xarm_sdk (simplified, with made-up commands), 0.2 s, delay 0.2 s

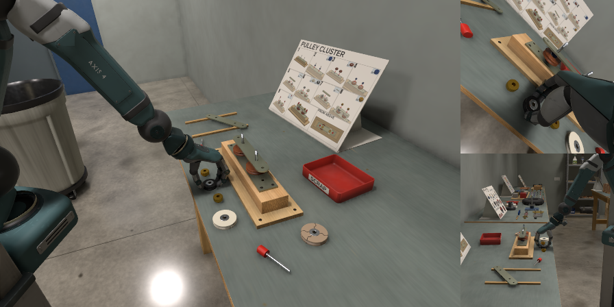R 318 -377 16, 0 -1 -100, 54 -84 1, 33, tips 15 22 124, 21 70 125, 4 68 125. Base. Camera -323 -593 505, 84 20 -51, 19 -98 -7
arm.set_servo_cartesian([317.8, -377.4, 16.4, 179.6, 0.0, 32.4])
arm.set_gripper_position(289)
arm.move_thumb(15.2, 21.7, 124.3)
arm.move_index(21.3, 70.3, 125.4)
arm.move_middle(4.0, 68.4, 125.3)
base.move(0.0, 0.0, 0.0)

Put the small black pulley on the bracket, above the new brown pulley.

arm.set_servo_cartesian([319.7, -378.6, 71.5, 180.1, -0.1, 32.4])
arm.set_gripper_position(159)
arm.move_thumb(16.4, 37.4, 121.1)
arm.move_index(20.8, 59.8, 123.2)
arm.move_middle(4.7, 63.1, 124.1)
